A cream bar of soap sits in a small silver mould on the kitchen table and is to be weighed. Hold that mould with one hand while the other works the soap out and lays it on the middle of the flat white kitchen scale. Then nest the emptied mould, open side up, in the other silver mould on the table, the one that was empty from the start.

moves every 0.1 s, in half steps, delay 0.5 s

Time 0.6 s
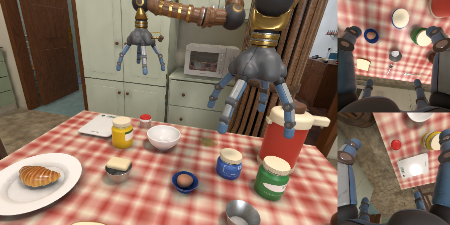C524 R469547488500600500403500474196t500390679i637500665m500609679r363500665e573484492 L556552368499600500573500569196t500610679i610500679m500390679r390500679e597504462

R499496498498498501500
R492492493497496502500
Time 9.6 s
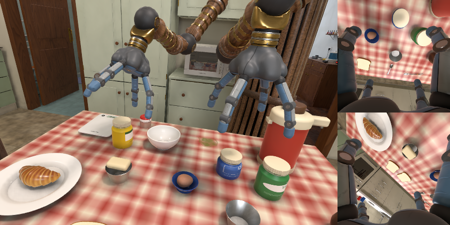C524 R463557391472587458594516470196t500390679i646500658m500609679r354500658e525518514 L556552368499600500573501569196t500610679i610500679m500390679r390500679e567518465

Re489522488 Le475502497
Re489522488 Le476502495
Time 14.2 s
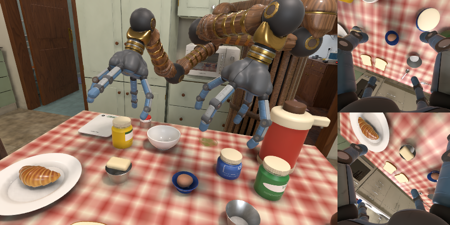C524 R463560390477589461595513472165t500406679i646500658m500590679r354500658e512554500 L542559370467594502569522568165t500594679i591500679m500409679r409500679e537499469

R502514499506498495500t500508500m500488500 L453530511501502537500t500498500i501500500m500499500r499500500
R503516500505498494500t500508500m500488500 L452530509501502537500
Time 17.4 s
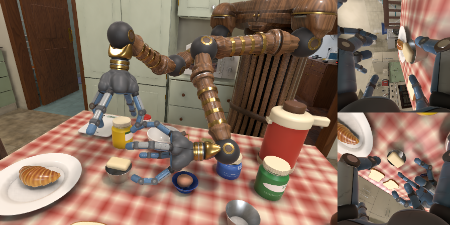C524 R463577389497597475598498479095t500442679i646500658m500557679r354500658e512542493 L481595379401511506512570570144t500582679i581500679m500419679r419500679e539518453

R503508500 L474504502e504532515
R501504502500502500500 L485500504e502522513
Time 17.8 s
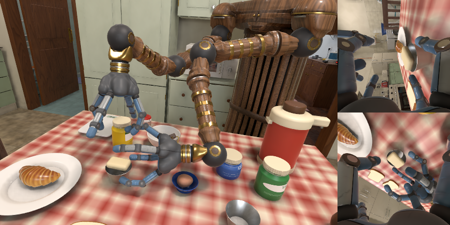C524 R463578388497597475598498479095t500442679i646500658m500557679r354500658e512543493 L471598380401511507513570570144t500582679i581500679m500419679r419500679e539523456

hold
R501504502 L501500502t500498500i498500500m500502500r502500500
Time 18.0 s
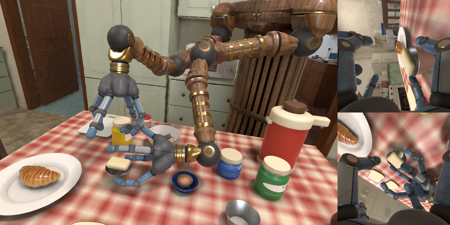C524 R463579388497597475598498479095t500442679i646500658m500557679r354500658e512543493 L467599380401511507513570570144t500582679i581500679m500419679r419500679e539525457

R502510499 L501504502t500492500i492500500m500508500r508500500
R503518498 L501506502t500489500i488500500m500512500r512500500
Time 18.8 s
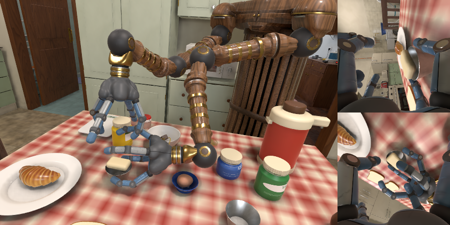C524 R463582387497597476598498478095t500443679i646500658m500557679r354500658e513544493 L465600381401511506513570570133t500576679i577500679m500423679r423500679e539528459

R505520496 L502504503t500495500
R503510500 Li497500500m500503500r506501500
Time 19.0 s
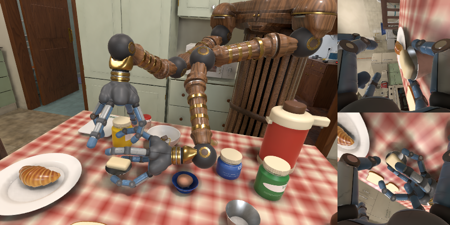C524 R464586386497597476598498478095t500443679i646500658m500557679r354500658e514544493 L465601380401511506512570570120t500572679i567500679m500433679r429499679e540529459

hold
L501498502r505503500
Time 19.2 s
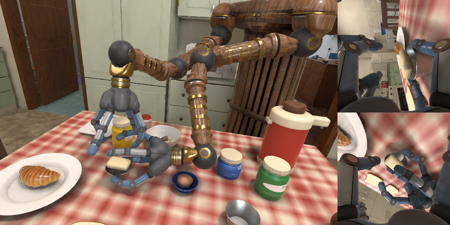C524 R464591385497597476598498478095t500443679i646500658m500557679r354500658e515545492 L465602380401511506512570570115t500573679i562500679m500438679r429499679e540529459

Lt500497500r505504500
hold
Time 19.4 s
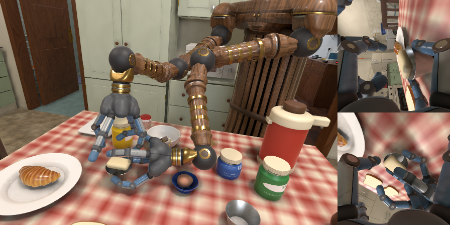C524 R464594384497597476598498478095t500443679i646500658m500557679r354500658e516546492 L465602380401511506512570570115t500571678i564500678m500436678r431499678e540530458

hold
R503512500499498498500
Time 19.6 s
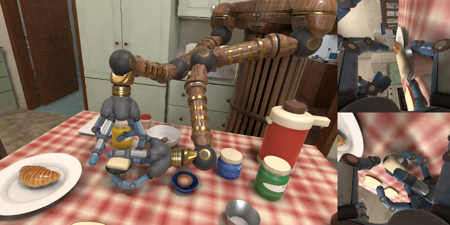C524 R465596383497597476598498478095t500443679i646500658m500557679r354500658e516546492 L465603381401511506512570570112t500570679i561500678m500439678r433498678e540530458

R503528498499494498500
R504536495
R504534495500496503500
R502530496
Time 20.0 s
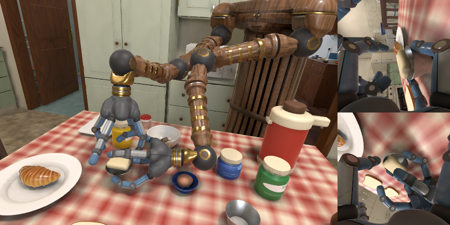C524 R465596384497597475598498478095t500443679i646500658m500557679r354500658e516546492 L466603380401511506512570570111t500570679i561500678m500439678r433498679e540530458

R503522498
R503512500
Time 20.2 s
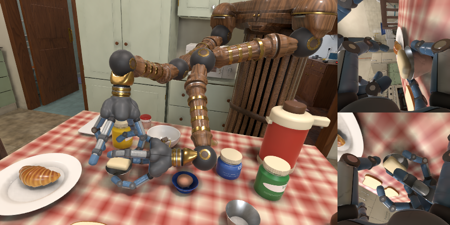C524 R465597383497597475598497479095t500443679i646500658m500557679r354500658e516546492 L466603380401511506512570570111t500570679i561500678m500439678r433498679e540530458

hold
hold
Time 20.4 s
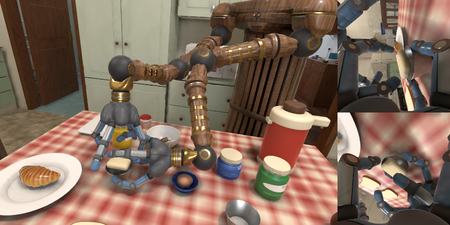C524 R465601382498597475598497481095t500443679i646500658m500557679r354500658e517546491 L465603380401511506513570570111t500570679i561500678m500439678r433498679e540530458

hold
hold
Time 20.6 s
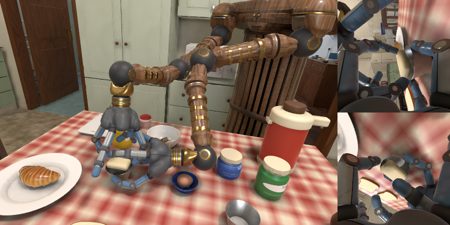C524 R465605382498597475598498482095t500443679i646500658m500557679r354500658e517546490 L466603380401511506513570570111t500570679i561500678m500439678r433498679e540530458

hold
R502496503
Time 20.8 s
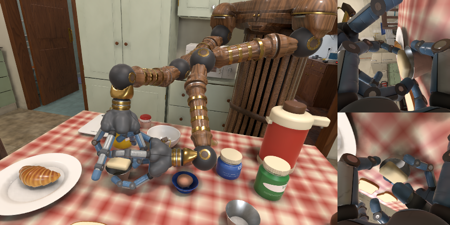C524 R465607381498597475598498482095t500443679i646500658m500557679r354500658e518546490 L465603380401511506513570570111t500570679i561500678m500439678r433498679e540530458

hold
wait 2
Rt500505500m500495500
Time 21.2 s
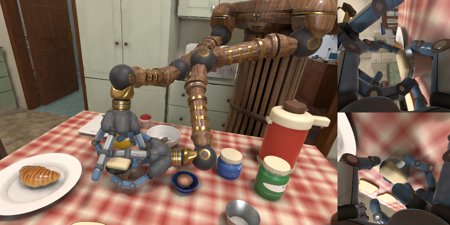C524 R465607381498597475598498482095t500443679i646500658m500557679r354500658e518546490 L465603381401511506513570570111t500570679i561500678m500439678r433498679e540530458

Rt500511500m500489500
Rt500512500m500488500
Rt500501500m500498500
Rt500504499i497500502m500493499r503500502
Rt500508498i493500506m500489497r507500506
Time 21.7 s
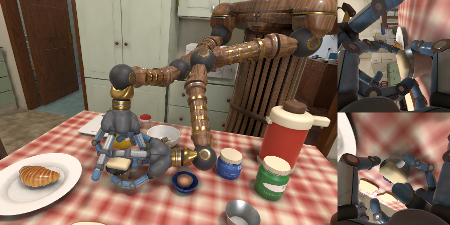C524 R465607381498597475598498482095t500443679i646500658m500557679r354500658e518546490 L465603380401511506512570570111t500570679i561500678m500439678r433498679e540530458

Rt500510497i492500506m500487496r508500506
Ri492500506r508500506
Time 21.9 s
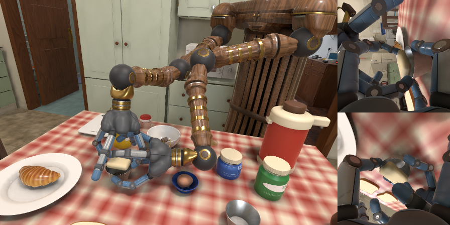C524 R465607381498597475598498482080t500451679i646500658m500550679r354500658e518546490 L466603380401511506512570570111t500570679i561500678m500439678r433498679e540530458

Rt500508498i492500506m500488497r508500506
Ri492500505r508500505
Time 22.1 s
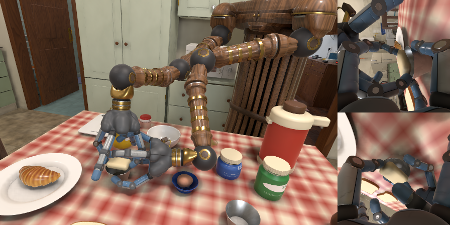C524 R465607381498597475598498482076t500452679i646500658m500548679r354500658e518546490 L466603380401511506512570570111t500570679i561500678m500439678r433498679e540530458

R502496503i492500505r508500505
R501490504i492500505r508500505
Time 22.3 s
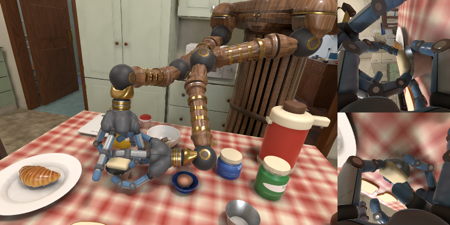C524 R465607381498597475598498482071t500455678i641500661m500545678r359500661e518546490 L465603380401511506512570570111t500570679i561500678m500439678r433498679e540530458

R498480504i492500505r508500505
R492466503500500503500i491500505r509500505
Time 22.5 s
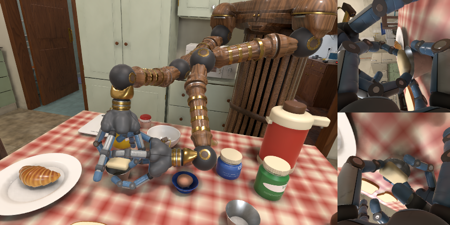C524 R465607381497597475598498482070t500455678i637500664m500545678r363500664e518546490 L466603380401511506512570570111t500570679i561500678m500439678r433498679e540530458

R485450504500500507500i491500504r509500504
R482434506500500510500
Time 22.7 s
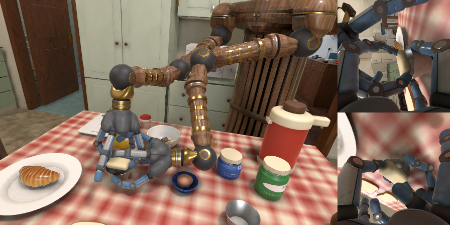C524 R465607381497597475598498482070t500455679i631500669m500545679r369500669e518546490 L466603380401511506512570570111t500570679i561500678m500439678r433498679e540530458

R482420509500502510500
R482414519500506507500
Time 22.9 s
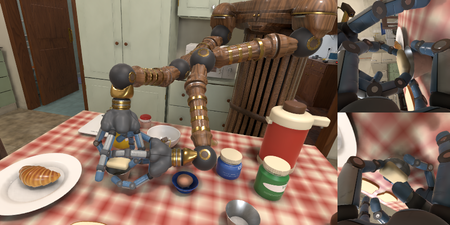C524 R465606381498597475598498482070t500455679i628500671m500545679r372500671e518546490 L465603380401511506512570570111t500570679i561500678m500439678r433498679e540530458

R480414533502512503500
R476424551502518499500
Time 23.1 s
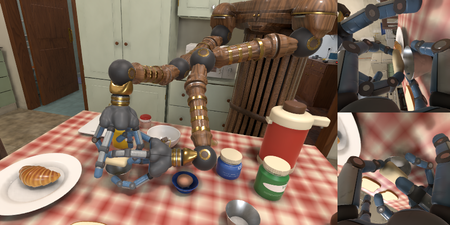C524 R463602381496597475598499482070t500455679i621500675m500545679r379500675e517545490 L465603380401511506512570570111t500570679i561500678m500439678r433498679e540530458

R471434567500524497500
R466454581502528496500
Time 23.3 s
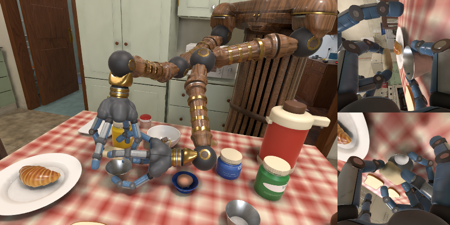C524 R461594382492597475598503482070t500455679i617500676m500545679r383500676e516544490 L465603380401511506512570570111t500570679i561500678m500439678r433498679e540530458

R463470586504532495500
R462488589502534493500
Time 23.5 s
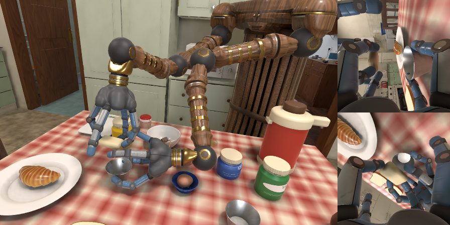C524 R459585384489596475598506479070t500455679i616500676m500545679r384500676e514542491 L466603380401511506512570570111t500570679i561500678m500439678r433498679e540530458

R462502592502536493500
R461512595502536493500
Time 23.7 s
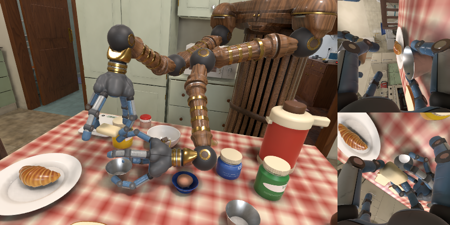C524 R456577390487596476596505471070t500455679i616500676m500545679r384500676e512542493 L466603380401511506512570570111t500570679i561500678m500439678r433498679e540530458

R460516596502536493500
R460518596504536495500
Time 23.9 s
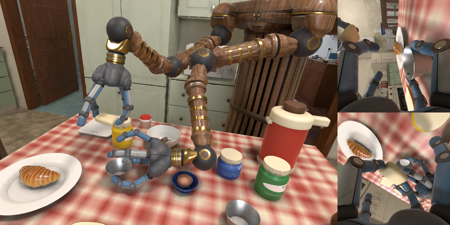C524 R453573396486596477593505463070t500455679i616500676m500545679r384500676e509545497 L466603380401511506512570570111t500570679i561500678m500439678r433498679e540530458

R461518595504536495500
R460518593502536493500
